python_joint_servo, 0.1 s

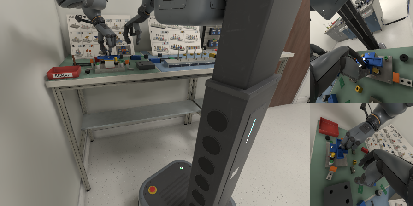R joints 93 60 -98 111 -116 43 -122, 509 -28 987, 0 0 -100, 88 47 0, 36, tips 17 20 124, 26 73 125, 6 73 125, -13 40 66. L joints 66 31 -58 65 104 -107 -114, 555 102 943, -1 0 -100, 95 31 -1, 8, tips 29 -31 123, 25 -66 125, 6 -45 63, -14 -43 57. Torso joints 711. Base. Camera -278 454 1104, 68 -55 -48, -63 -78 1
right.servo_j([1.627, 1.050, -1.704, 1.940, -2.027, 0.743, -2.125])
right.gripper.move(0.036)
right.move_thumb(0.017, 0.020, 0.124)
right.move_index(0.026, 0.073, 0.125)
right.move_middle(0.006, 0.073, 0.125)
right.move_ring(-0.013, 0.040, 0.066)
left.servo_j([1.149, 0.536, -1.009, 1.138, 1.810, -1.873, -1.989])
left.gripper.move(0.008)
left.move_thumb(0.029, -0.031, 0.123)
left.move_index(0.025, -0.066, 0.125)
left.move_middle(0.006, -0.045, 0.063)
left.move_ring(-0.014, -0.043, 0.057)
torso.move(0.711)
base.move(0.000, 0.000, 0.000)

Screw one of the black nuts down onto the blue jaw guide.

right.servo_j([1.628, 1.049, -1.703, 1.940, -2.028, 0.744, -2.124])
right.gripper.move(0.037)
right.move_thumb(0.017, 0.021, 0.124)
right.move_middle(0.006, 0.074, 0.125)
left.servo_j([1.151, 0.534, -1.008, 1.138, 1.812, -1.875, -1.994])
left.gripper.move(0.025)
left.move_thumb(0.017, -0.016, 0.124)
left.move_index(0.026, -0.075, 0.125)
left.move_middle(0.006, -0.043, 0.070)
left.move_ring(-0.014, -0.040, 0.064)
base.move(0.000, 0.000, -0.001)
